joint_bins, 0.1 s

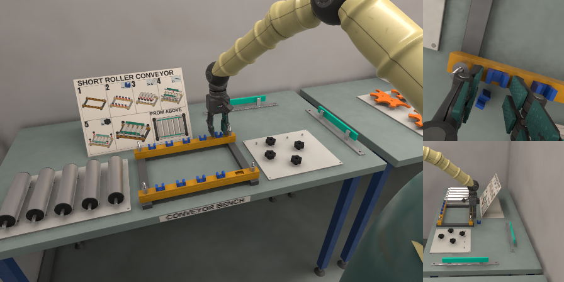R joints 123 -2 10 73 -9 -50 24, 908 -107 67, 0 0 -100, 19 98 0, 39. Torso joints 605. Base. Camera 67 340 659, 74 -37 -56, -45 -89 -2

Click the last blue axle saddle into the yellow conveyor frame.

133 129 129 128 128 123 126 69 128 128 128 128
